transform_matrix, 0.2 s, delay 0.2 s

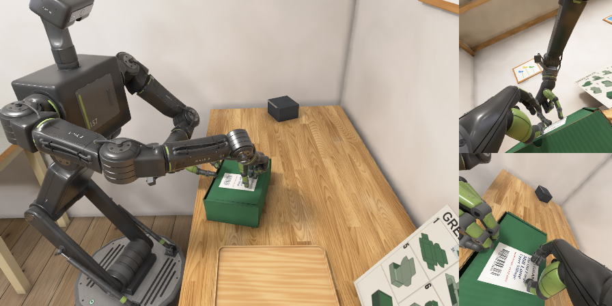R 583 42 901, 0 0 -100, 12 99 0, 34, tips 15 22 124, 23 71 125, 6 71 125, -10 40 66, -21 39 59. L 464 36 922, 94 3 -34, -34 -9 -94, 23, tips 16 -28 124, 23 -65 126, 6 -66 125, -10 -40 66, -21 -39 60. Base. Camera 827 -749 1543, -30 78 -55, 94 34 -5
right matrix: -0.993 0.117 -0.003 0.583 0.117 0.993 0.001 0.042 0.003 0.001 -1.000 0.901; gripper: 0.034; thumb: 0.015 0.022 0.124; index: 0.023 0.071 0.125; middle: 0.006 0.071 0.125; ring: -0.010 0.040 0.066; little: -0.021 0.039 0.059
left matrix: 0.060 -0.340 0.938 0.464 -0.996 -0.086 0.032 0.036 0.070 -0.936 -0.344 0.922; gripper: 0.023; thumb: 0.016 -0.028 0.124; index: 0.023 -0.065 0.126; middle: 0.006 -0.066 0.125; ring: -0.010 -0.040 0.066; little: -0.021 -0.039 0.060
base: 0.000 0.000 0.000

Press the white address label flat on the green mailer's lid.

right index: 0.023 0.072 0.125; ring: -0.010 0.040 0.067
left matrix: 0.060 -0.341 0.938 0.454 -0.996 -0.086 0.032 0.038 0.070 -0.936 -0.345 0.930; gripper: 0.026; thumb: 0.015 -0.026 0.124; index: 0.023 -0.067 0.126; middle: 0.006 -0.067 0.125; ring: -0.010 -0.040 0.065
